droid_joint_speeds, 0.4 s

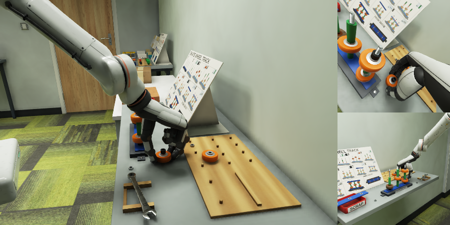R joints 30 16 116 40 28 -77, 592 -213 822, -2 0 -100, 100 1 -2, 40, tips 21 33 177, 34 94 178, 8 94 178, -14 61 79, -31 59 72. Torso joints 406. Base. Camera 313 -785 1192, 43 83 -35, 88 -47 -2

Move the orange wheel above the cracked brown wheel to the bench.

[-0.01, -0.01, 0.00, -0.01, 0.00, 0.01, 0.81, -0.003, -0.034, 0.008, 0.003, 0.020, 0.005, 0.001, 0.014, 0.005, 0.000, 0.000, 0.000, 0.000, 0.000, 0.000, 0.000, 0.000, 0.000, 0.000]
